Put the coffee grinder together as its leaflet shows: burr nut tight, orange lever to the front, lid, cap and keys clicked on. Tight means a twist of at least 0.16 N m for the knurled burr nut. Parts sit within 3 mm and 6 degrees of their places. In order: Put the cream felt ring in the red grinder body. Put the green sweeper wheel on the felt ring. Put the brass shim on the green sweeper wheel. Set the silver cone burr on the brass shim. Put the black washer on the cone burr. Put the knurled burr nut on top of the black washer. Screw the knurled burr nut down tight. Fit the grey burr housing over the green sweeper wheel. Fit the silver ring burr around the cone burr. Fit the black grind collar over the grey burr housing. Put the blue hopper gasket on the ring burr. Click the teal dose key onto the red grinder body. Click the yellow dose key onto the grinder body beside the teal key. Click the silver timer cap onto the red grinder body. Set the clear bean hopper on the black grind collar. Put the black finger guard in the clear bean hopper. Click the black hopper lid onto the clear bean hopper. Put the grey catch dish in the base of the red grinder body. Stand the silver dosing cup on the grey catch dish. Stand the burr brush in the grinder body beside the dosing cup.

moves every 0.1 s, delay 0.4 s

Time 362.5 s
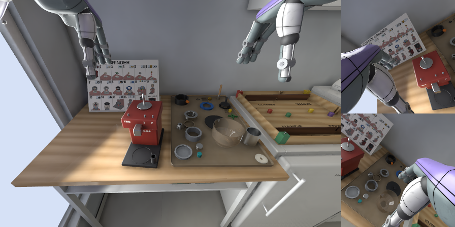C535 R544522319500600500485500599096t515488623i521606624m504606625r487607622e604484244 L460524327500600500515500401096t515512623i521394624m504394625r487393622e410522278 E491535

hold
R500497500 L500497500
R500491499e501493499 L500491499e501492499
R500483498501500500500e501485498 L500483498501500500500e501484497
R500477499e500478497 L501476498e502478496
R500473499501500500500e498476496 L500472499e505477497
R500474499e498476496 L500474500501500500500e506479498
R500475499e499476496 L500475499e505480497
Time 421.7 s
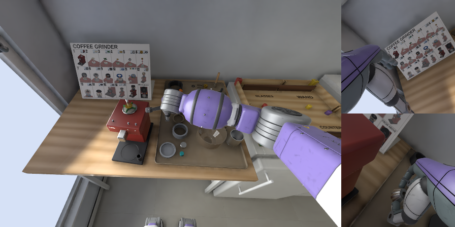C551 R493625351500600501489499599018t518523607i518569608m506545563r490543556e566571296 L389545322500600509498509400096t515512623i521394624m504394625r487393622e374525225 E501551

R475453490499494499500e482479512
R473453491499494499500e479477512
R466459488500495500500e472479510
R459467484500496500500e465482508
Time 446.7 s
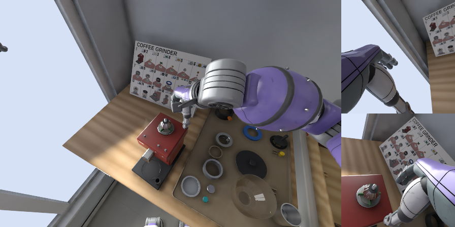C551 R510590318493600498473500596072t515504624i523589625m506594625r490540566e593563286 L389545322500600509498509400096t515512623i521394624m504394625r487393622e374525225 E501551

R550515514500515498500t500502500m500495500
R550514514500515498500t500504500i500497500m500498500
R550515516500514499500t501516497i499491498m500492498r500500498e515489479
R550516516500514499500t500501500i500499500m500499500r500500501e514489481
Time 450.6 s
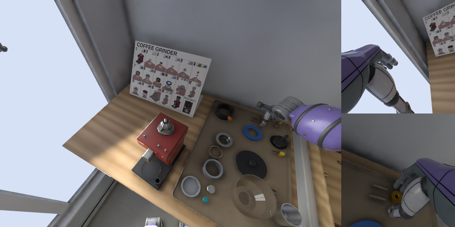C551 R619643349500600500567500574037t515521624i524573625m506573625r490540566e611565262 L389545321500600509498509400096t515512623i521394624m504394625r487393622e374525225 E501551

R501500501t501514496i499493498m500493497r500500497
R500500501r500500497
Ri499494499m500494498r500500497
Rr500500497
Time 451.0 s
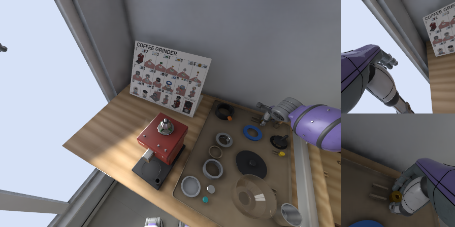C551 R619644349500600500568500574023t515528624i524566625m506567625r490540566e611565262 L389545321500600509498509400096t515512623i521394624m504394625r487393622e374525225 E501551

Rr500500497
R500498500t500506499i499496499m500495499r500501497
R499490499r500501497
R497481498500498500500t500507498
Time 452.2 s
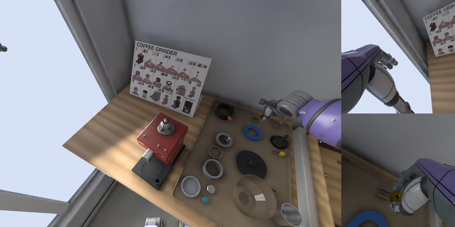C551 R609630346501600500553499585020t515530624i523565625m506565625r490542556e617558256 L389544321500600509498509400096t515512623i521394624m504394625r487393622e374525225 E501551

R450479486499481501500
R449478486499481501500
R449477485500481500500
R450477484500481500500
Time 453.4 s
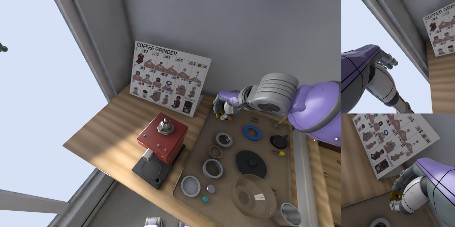C551 R541600327501600500470500595018t515531624i524564625m506564625r490543556e613555266 L389545322500600509498509400096t515512623i521394624m504394625r487393622e374525225 E501551

R449479486499482500500
R451480485499482500500e467494532
R456483486500482500500e469493528
R461488488500483500500
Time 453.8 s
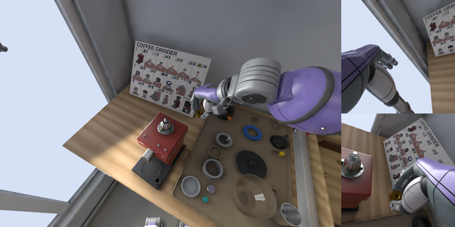C551 R522591322500600500448500585018t515531624i524564625m506564625r490543556e606556277 L389545322500600509498509400096t515512623i521394624m504394625r487393622e374525225 E501551

R477502493500489501500
R490509498500494501500
R500510499
R501505500
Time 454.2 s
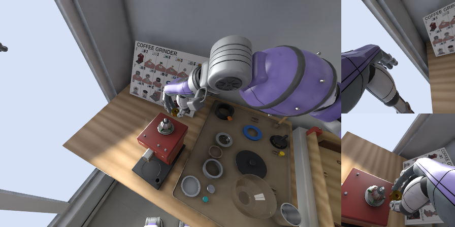C551 R502583316501600500427500568018t515531624i524564625m506564625r490543556e592555291 L389545322500600509498509400096t515512623i521394624m504394625r487393622e374525225 E501551

hold
hold
hold
hold
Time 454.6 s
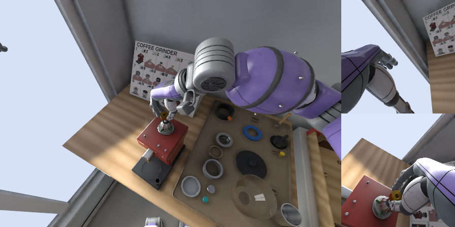C551 R495585314501600500420501559018t515531624i524564625m506564625r490543556e587556293 L389545322500600509498509400096t515512623i521394624m504394625r487393622e374525225 E501551

hold
hold
R501500500
R502502501
R502503501
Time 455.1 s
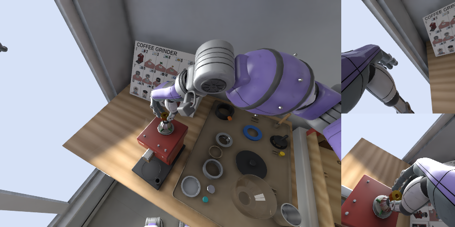C551 R495585314500600500420500560018t515531624i524564625m506564625r490543556e587557293 L389545322500600509498509400096t515512623i521394624m504394625r487393622e374525225 E501551

R502504501
R501505500
R501505499
R501505499
R500506499
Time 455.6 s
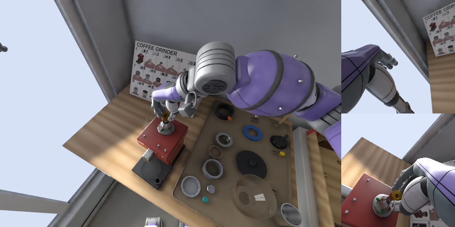C551 R496586314500600500420500560018t515531624i524564625m506564625r490543556e588557292 L389545322500600509498509400096t515512623i521394624m504394625r487393622e374525225 E501551

R500506499
R501499500500500500500
R501495500500500500500t500511497i498492498
hold
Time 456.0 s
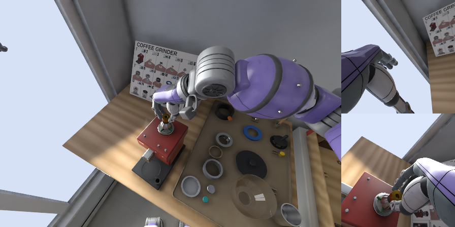C551 R496588314500600500420500560018t515531624i524564625m506564625r490543556e589558292 L389545322500600509498509400096t515512623i521394624m504394625r487393622e374525225 E501551

R501497500
hold
hold
hold
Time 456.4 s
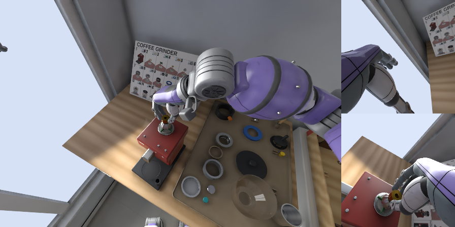C551 R496589314500600500420500560018t515532624i525566626m505565626r490543556e589559291 L390545321500600509498509400096t515512623i521394624m504394625r487393622e374525225 E501551

hold
R500500500
R499501500t500509497m501494498
R500503500
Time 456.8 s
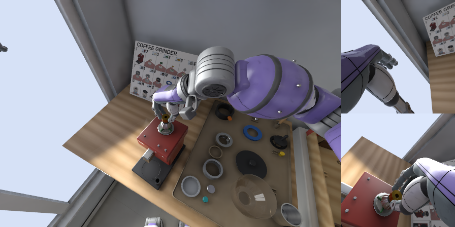C551 R496588314500600500420500560018t515532624i524565626m505565625r490543556e589558291 L389545322500600509498509400096t515512623i521394624m504394625r487393622e374525225 E501551

R500504500t500511497
R500504500
hold
hold
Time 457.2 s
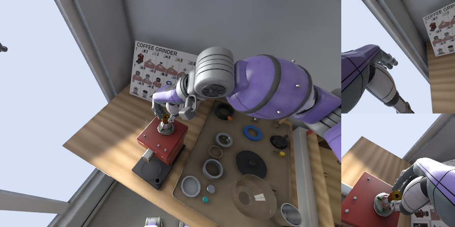C551 R496588314500600500420500560018t515531624i524565625m506564625r490543556e589558292 L389545322500600509498509400096t515512623i521394624m504394625r487393622e374525225 E501551

hold
R500502500499519500500
R499502500499539500500
R498501499500547499500
R498501499500545499500t502512496
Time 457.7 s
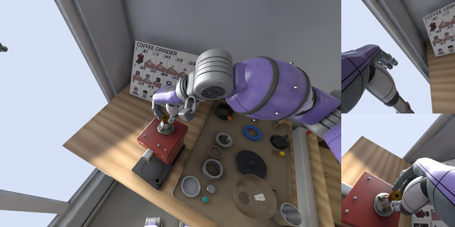C551 R496589314500600500420500560018t515531624i524564625m506564625r490543556e589559291 L389545322500600509498509400096t515512623i521394624m504394625r487393622e374525225 E501551

R499501500501528500500
R499501500501511500500
hold
hold
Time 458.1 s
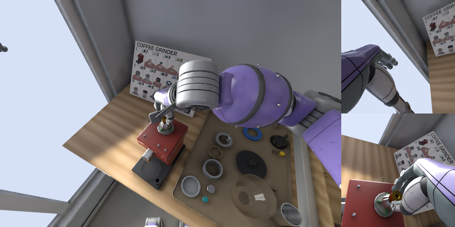C551 R496589314500600499460501592018t513531624i524564625m506564625r490543556e580562295 L389545322500600509498509400096t515512623i521394624m504394625r487393622e374525225 E501551

Rt503509497i498495498m500496498
R500501500499497500500t501503499i499498499m500498499
R500501501499481500500t500499500i500501500m500501500
R501501501500463500500t500499500i500501500m500502500
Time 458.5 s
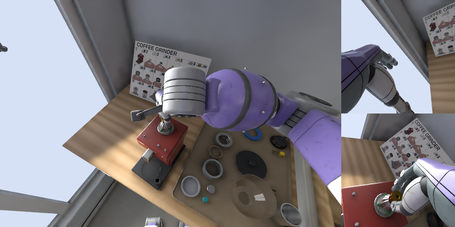C551 R495589314500600500477500597018t513531624i524564625m506564625r490543556e573564297 L389545322500600509498509400096t515512623i521394624m504394625r487393622e374525225 E501551

R501501500500454500500t500499500i500502500m500502500
R501500501500454500500t500499500i500503500m500502500e530485489
R501500501500453501500t500495500i500506500m500505500r500499502
R501500501500452501500t500489500i500511500m500510500r500499505
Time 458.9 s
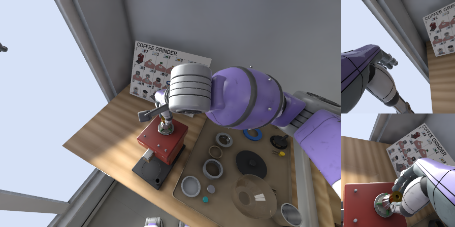C551 R496589314501600499451501587022t514528624i524565625m506566625r490543556e580562294 L389545322500600509498509400096t515512623i521394624m504394625r487393622e374525225 E501551

R501500501500453501500t501484500i500514500m500515500r500499505
R500499502500452501500t501482500i500516500m500517500r500499506
R499499501499452500500t501482500i500517500m500517500r500499505
R499500501499453500500t501487500m500512500r500499504
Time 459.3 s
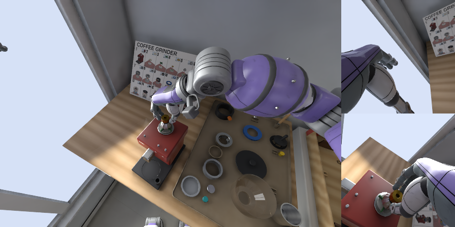C551 R496590315501600500407501536033t514523624i524572625m506571625r490542558e589557292 L389545322500600509498509400096t515512623i521394624m504394625r487393622e374525225 E501551

R499500501500453500500i500507500
R496500500500456500500
R484501495500471500500
R474503489
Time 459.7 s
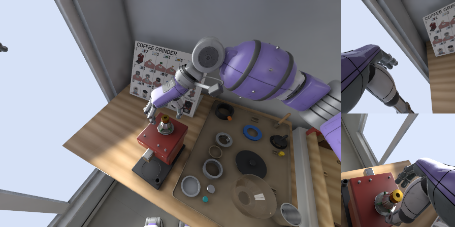C551 R496590315501600500406501467075t515502624i524592625m506592625r490541565e583555296 L389545322500600509498509400096t515512623i521394624m504394625r487393622e374525225 E501551

R482503485
R497501484
R505500487
R504501489
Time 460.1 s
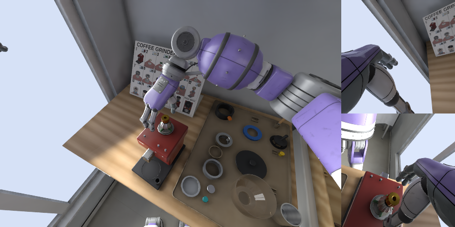C551 R491590314500600500427500431080t515499624i524595625m506594625r490540566e572555301 L389545322500600509498509400096t515512623i521394624m504394625r487393622e374525225 E501551

R500500489t505504501
R497500489t505506501
R495500489t503508502
R493500492t500510502
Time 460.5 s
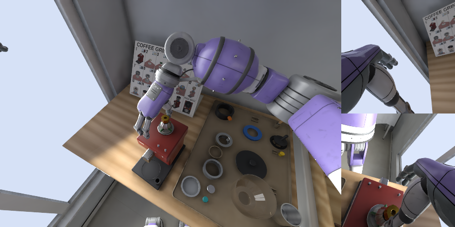C551 R490591308501600501427501431084t512495623i524595625m506594625r490540566e571556300 L389545322500600509498509400096t515512623i521394624m504394625r487393622e374525225 E501551

R491500495t497510501
R490500498t495510501
R489500501t493508500
R490500505t490505500
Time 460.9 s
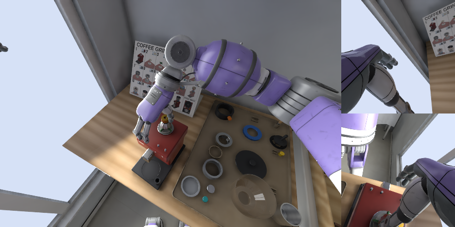C551 R489591305501600500427501432085t519494624i524595625m506594625r490540566e571557300 L389545322500600509498509400096t515512623i521394624m504394625r487393622e374525225 E501551

R492501508t489501500
R496501510t489497499
R499501511t492493499
R502501510t494490499
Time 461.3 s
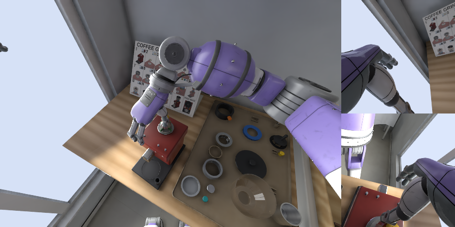C551 R485591304501600500427501432072t521507625i524595625m506594625r490540566e568557302 L389545322500600509498509400096t515512623i521394624m504394625r487393622e374525225 E501551

R505500509t498488499
R507500508t501487499
R509501506t504488499
R510501503t506490499
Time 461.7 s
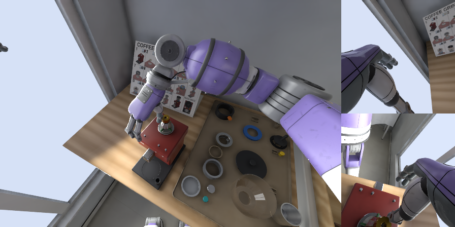C551 R484591307501600500427501431070t511509625i524595625m506594625r490540566e566557302 L390545322500600509498509400096t515512623i521394624m504394625r487393622e374525225 E501551

R510501499t508493499
R509501497t510496500
R506500497t510500500
R503500498t508503501
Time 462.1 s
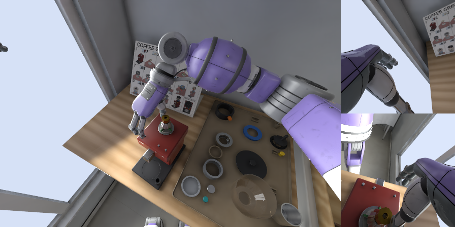C551 R487591309501600500427501431082t507497624i524595625m506594625r490540566e568557301 L390545322500600509498509400096t515512623i521394624m504394625r487393622e374525225 E501551

Rt505505501e503497501
Rt502505501
Rt501506501
Rt499506501
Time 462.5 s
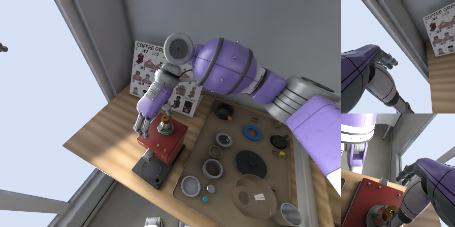C551 R489591308501600500427501431087t516492623i524595625m506594625r490540566e570557301 L389545322500600509498509400096t515512623i521394624m504394625r487393622e374525225 E501551

R501500496t498507501
R502500492t498508501
R500499490t499509501
R498499490t499510501
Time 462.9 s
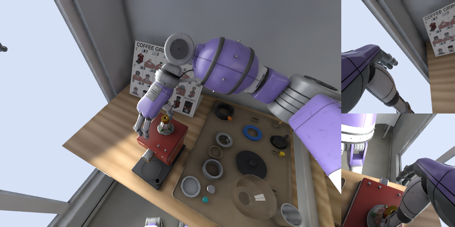C551 R489591308501600501427501431085t519494624i524595625m506594625r490540566e571556301 L389544321500600509498509400096t515512623i521394624m504394625r487393622e374525225 E501551

R495499491
R492500492t497511501
R490500496
R489500499t494509501
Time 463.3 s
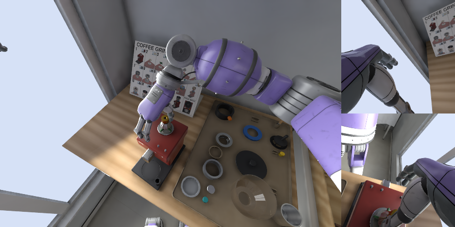C551 R490591306501600501427501432084t517495624i524595625m506594625r490540566e572556300 L389544321500600509498509400096t515512623i521394624m504394625r487393622e374525225 E501551

R489500503t492505500
R491501506t491501500
R494501508t491497500
R497501510t493494499
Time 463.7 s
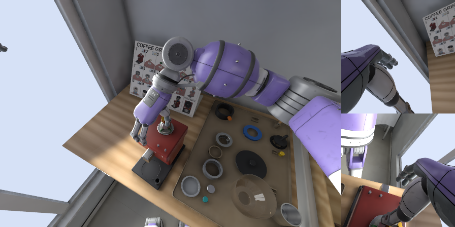C551 R487591303501600500427501432074t520505625i524595625m506594625r490540566e570557301 L389544322500600509498509400096t515512623i521394624m504394625r487393622e374525225 E501551

R500501511t495491499
R502502511t497489499
R505502510t499487499
R508501509t502486498
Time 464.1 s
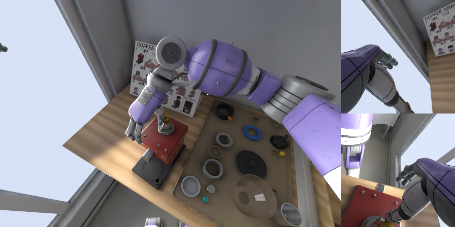C551 R484591305501600500427501432069t514510625i524595625m506594625r490540566e568557302 L389545322500600509498509400096t515512623i521394624m504394625r487393622e374525225 E501551

R510500506t505488498
R510500503t507490499
R509500499t508494500
R508500497t506499500
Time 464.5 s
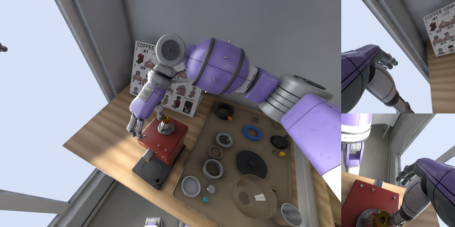C551 R485591309500600500427501431077t508502624i524595625m506594625r490540566e567556302 L390545321500600509498509400096t515512623i521394624m504394625r487393622e374525225 E501551

R505500495t505502500
R503500493t502505501
R501500491t499506501
R499500490t499507501
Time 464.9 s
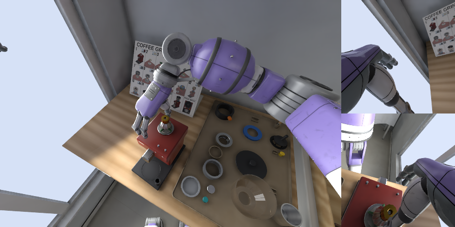C551 R488591309500600500427501431087t514492623i524595625m506594625r490540566e569557301 L389545321500600509498509400096t515512623i521394624m504394625r487393622e374525225 E501551

R495501491t499509501
R491501492t499510501
R489500495t496510501
R489500498t493510501
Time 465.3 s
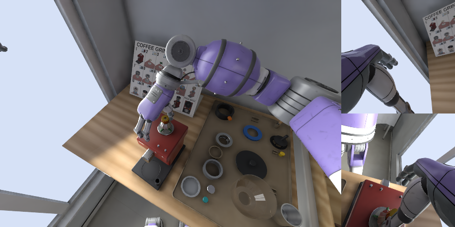C551 R490591306501600501427501432086t517493623i524595625m506594625r490540566e572557300 L389545321500600509498509400096t515512623i521394624m504394625r487393622e374525224 E501551

R489500502t490509501
R490500505t488507501
R491500508t485504500
R493501511t484499499
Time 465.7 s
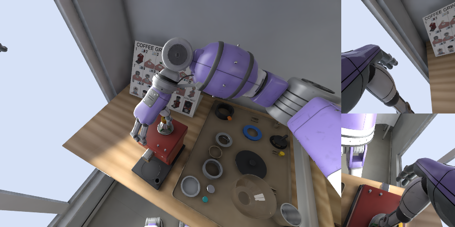C551 R487591304501600500427501432081t523498624i524595625m506594625r490540566e570558301 L389544322500600509498509400096t515512623i521394624m504394625r487393622e374525225 E501551

R498501511t489494498
R502501510t494491499
R505500507t503493500
R507499506t507494500
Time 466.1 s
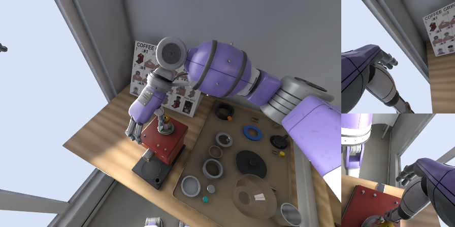C551 R484591305501600500427501432069t515510625i524595625m506594625r490540566e568557302 L389545322500600509498509400096t515512623i521394624m504394625r487393622e374525225 E501551

R508499504t509496500e507496499
R508500501t510496500
R507500500t510496500
Rt511498500
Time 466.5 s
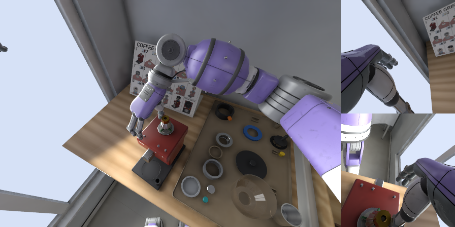C551 R485591309500600500427501431078t508501624i524595625m506594625r490540566e567557302 L389545321500600509498509400096t515512623i521394624m504394625r487393622e374525225 E501551

R501500498t510500501
Rt508502501
Rt507503501
Rt506506501
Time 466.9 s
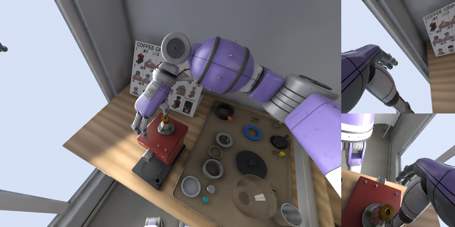C551 R488591310500600501427501431083t512496624i524595625m506594625r490540566e569556301 L389545322500600509498509400096t515512623i521394624m504394625r487393622e374525225 E501551

R502500497t505507501
R505501495t505508501
R505501492t504508501
R504501491t504508501
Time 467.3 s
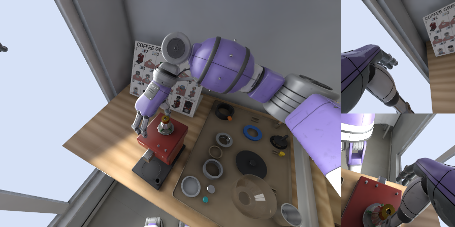C551 R488591310500600501427501431085t516494624i524595625m506594625r490540566e569556301 L389545322500600509498509400096t515512623i521394624m504394625r487393622e374525225 E501551

R501501490t502509501
R498501490t501510501
R495500490t499510501
R492500491t497510501
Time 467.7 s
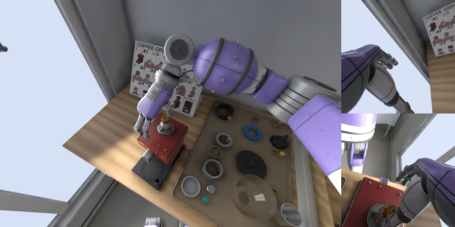C551 R489591308501600501427501431084t518495624i524595625m506594625r490540566e570556301 L389545322500600509498509400096t515512623i521394624m504394625r487393622e374525225 E501551

R490499494t495508501
R489499497t493506501
R490499501t492503501
R491500504t490500500
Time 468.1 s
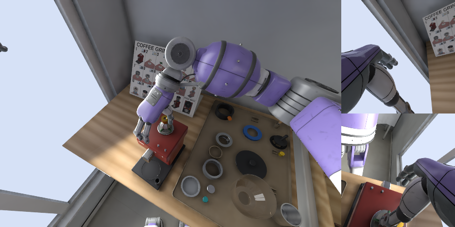C551 R489592304501600500427501432079t522501624i524595625m506594625r490540566e571557300 L389545322500600509498509400096t515512623i521394624m504394625r487393622e374525225 E501551

R492501506t490497499
R494501508t491494499
R498501510t493492499
R501501510t495490498
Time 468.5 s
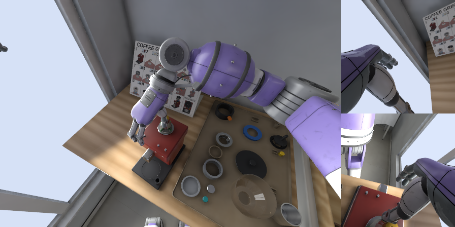C551 R485591304501600500427501432071t519508626i524595625m506594625r490540566e568557301 L389545322500600509498509400096t515512623i521394624m504394625r487393622e374525225 E501551

R504501510t498489498
R506501509t501488498
R508501506t504489499
R510500502t506491499
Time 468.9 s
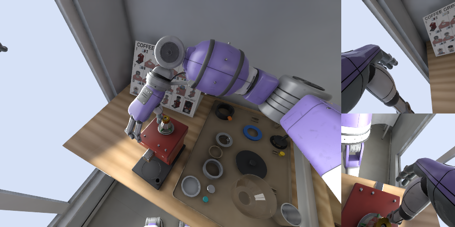C551 R484591306501600500427501432071t511508625i524595625m506594625r490540566e567557302 L390545322500600509498509400096t515512623i521394624m504394625r487393622e374525225 E501551

R510500499t506496500
R508500497t507499500
R507500494t506502501
R505499493t504504501
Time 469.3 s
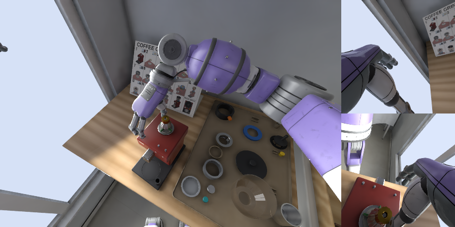C551 R486592309501600500427501431083t509496623i524595625m506594625r490540566e567557302 L389545322500600509498509400096t515512623i521394624m504394625r487393622e374525225 E501551

R502500492t504505501
R499500491t503506501
R496500492t501506501
R493499493t499507501
